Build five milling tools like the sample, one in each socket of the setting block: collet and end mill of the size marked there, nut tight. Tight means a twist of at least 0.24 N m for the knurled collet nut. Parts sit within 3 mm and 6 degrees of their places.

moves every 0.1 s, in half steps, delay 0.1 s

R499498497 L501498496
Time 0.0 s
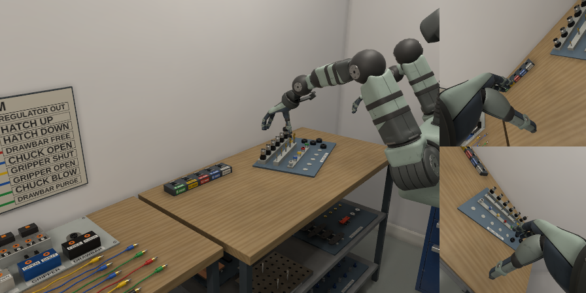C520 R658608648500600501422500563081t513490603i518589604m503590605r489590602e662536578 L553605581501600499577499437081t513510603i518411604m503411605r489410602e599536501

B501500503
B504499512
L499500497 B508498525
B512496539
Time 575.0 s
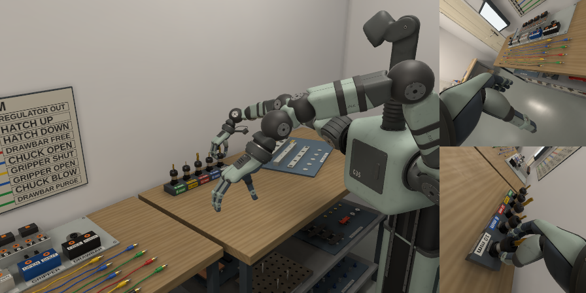C520 R497657650500600501411500454028t512519604i520559605m505560605r492534554e566590618 L509605446501600500594499533081t513510603i518411604m503411605r489410602e601536443

R502494496500580500500t503525492m500487496r500500498
R503494498500600500500t503522493i498488497m500488496r500500498
R502494499502612499500t503519495i499490498m500491498r500500498
R503494498502616499500t503515496i499493498m500493498r500500498
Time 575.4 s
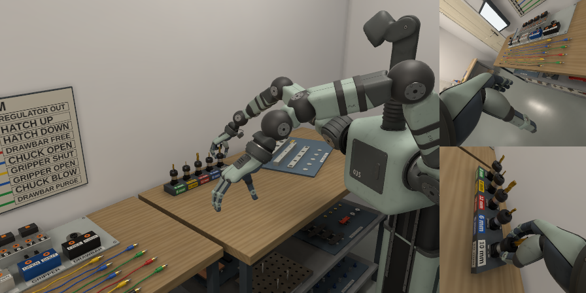C520 R497657650500600500401500513026t511520604i520558605m505559605r492534552e561571608 L509605446501600500594499533081t513510603i518411604m503411605r489410602e601536443

R503494498502616499500t503510498i499495499m500495499r500500498
R502494499501616497500t503507499i499496499m500496499r500500498
R500494500501616497500t503505499i499497499m500497499r500500498
R502494499502616499500t502504499i499498499m500498499r499501499
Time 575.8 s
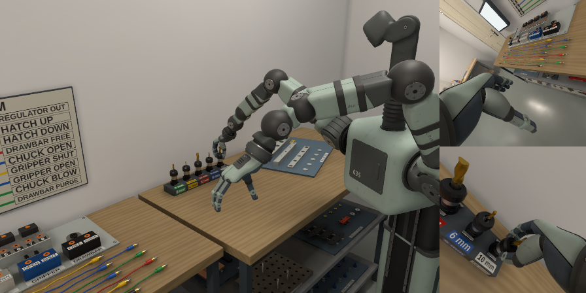C520 R496656650500600500443501582028t512519604i520559605m505560605r492534549e553561594 L508605446501600500594499533081t513510603i518411604m503411605r489410602e601536443

R502496499503610498500t502510498i499495499m500495498r499501500
R501496497502594499500t502520495i499490498m500491497
R501496497502570499500t504529490i498485496m500486495
R503496498500542500500r500501499
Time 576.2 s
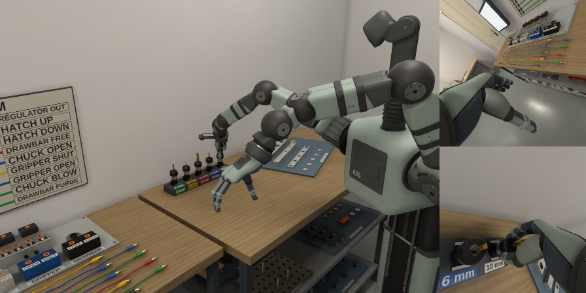C520 R496656650501600500511500599027t512520604i520558605m505559605r491535549e542570585 L508605446501600500594499533081t513510603i518411604m503411605r489410602e601536443

R503496498500528500500t505529490i498485496m499485495
R504496500500538500500
R504496500500554500500t506529489r500500499
R504498500500560500500
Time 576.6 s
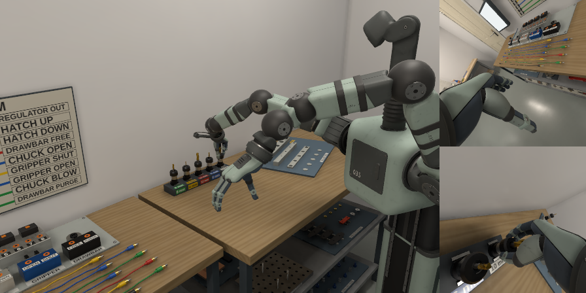C520 R496656650501600500538500592025t511520604i521557605m504558605r491536548e538578583 L509605446501600500594499533081t513510603i518411604m503411605r489410602e601536443

R504498500500554500500
R506496499502534499500
R505496497500516500500t510529489m500485494
R505496497500508500500
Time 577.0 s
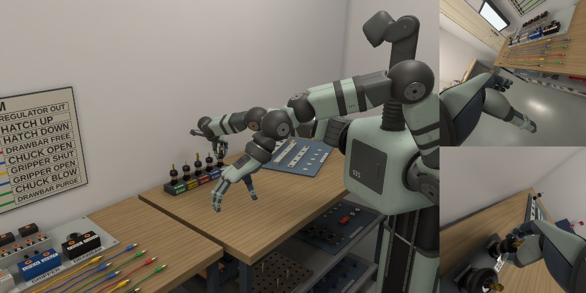C520 R496656650501600500565499576025t508520604i521557605m505559605r491536547e535594583 L508605446501600500594499533081t513510603i518411604m503411605r489410602e601536443

hold
Rt512529489
hold
Rt508519495i498492498m500490497
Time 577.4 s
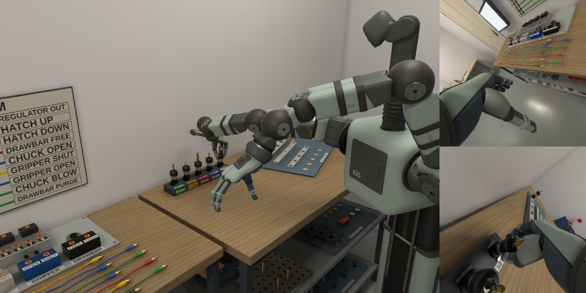C520 R496656650501600500566499575025t508520604i521557605m505559605r491536547e535596584 L509605446501600500594499533081t513510603i518411604m503411605r489410602e601536443

Rt501503500i500498500m500498500
Rt499500500i500501500m500501500
Rt500499500
Ri500501500
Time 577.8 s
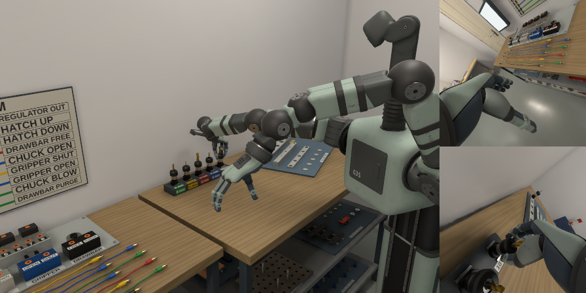C520 R496656650501600500566499575029t507518604i522558606m505560606r491536547e535596584 L509605446501600500594499533081t513510603i518411604m503411605r489410602e601536443

Rt501500500i500501500m500501500
Rt501497500i500504500m500504500
Rt503493499i499508499m500508499r500499503
Rt504493500i499507500m500506500r500499504
Rt503497500i499504500m500502500r500499504
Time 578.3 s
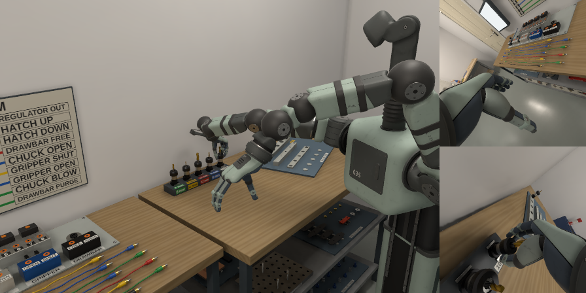C520 R496656650501600500567499574036t509515604i522563605m505565606r491536548e535596584 L509605446501600500594499533081t513510603i518411604m503411605r489410602e601536443

Rt502500500i499501500r500499505
hold
Rt501501500r500499503
hold
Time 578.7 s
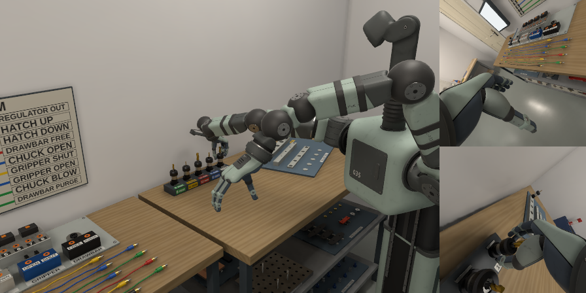C520 R496656650501600500567499574042t512512604i520566605m505567606r491534554e535596584 L509605446501600500594499533081t513510603i518411604m503411605r489410602e601536443

R505498497
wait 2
R504498500498484501500
R506498499498464501500
R507496496500448500500
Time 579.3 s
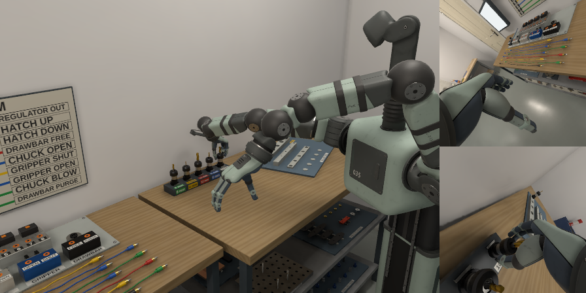C520 R496656650501600500564500577042t512512604i520566605m505567606r491533555e535594584 L508605446501600500594499533081t513510603i518411604m503411605r489410602e601536443

R504494495501440502500
R504496495501444502500
R502498496501456502500t500502500i500498500m500498500
R502500499500474500500t500505500i500495500m500495500
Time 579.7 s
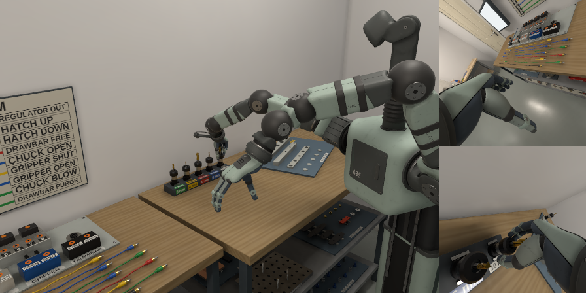C520 R497656650501600500530500595042t512512604i520566605m505567606r491533555e539577585 L509605446501600500594499533081t513510603i518411604m503411605r489410602e601536443

R503498501m500495500
Rt500504500i500495500m500495500
Rt500504500i500495500m500494500
Ri500495500m500494500
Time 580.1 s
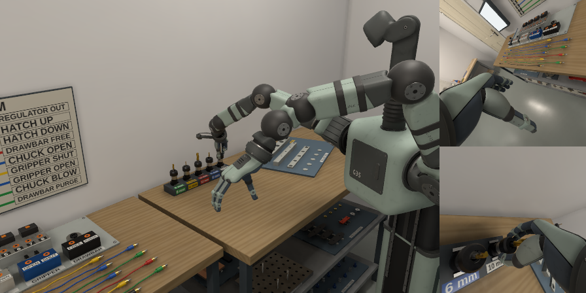C520 R496656650501600500518500598032t512517604i520561605m505561606r491533555e541573586 L508605446501600500594499533081t513510603i518411604m503411605r489410602e601536443

Rt501500500i499500500m500499499
Rt501511498i499495499m500495498r500500499
Rt502523494i499490498m500490496r500500498
Rt503529490i499486496m499486495r501500497
R503498498500504500500
R502498499500520500500t503529489i498484495m499484494r500500498
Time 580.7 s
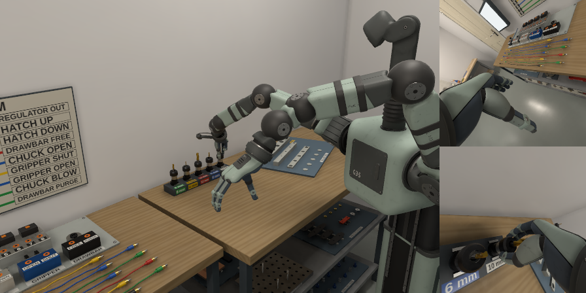C520 R497656650501600500519500598026t512520604i520559605m505558605r491533553e541573586 L509605446501600500594499533081t513510603i518411604m503411605r489410602e601536443

R503496501500536500500r500500498
R503496501502546499500t505528490m500484494r500500498
R504498500502548499500
R504498500501548502500t509529489r500500498
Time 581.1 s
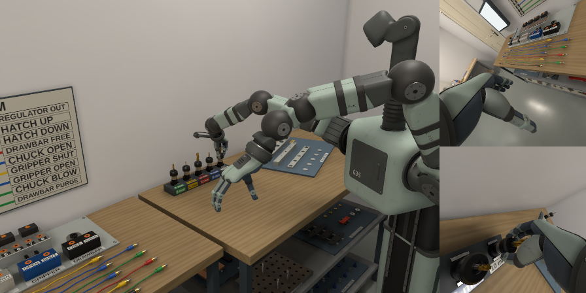C520 R496656650501600500539500592025t508520604i521557605m504558605r492533550e537581584 L509605446501600500594499533081t513510603i518411604m503411605r489410602e601536443

R504496500501546502500
R506496499500532500500t512529489i496487496r500501498
R508496497500516500500
hold
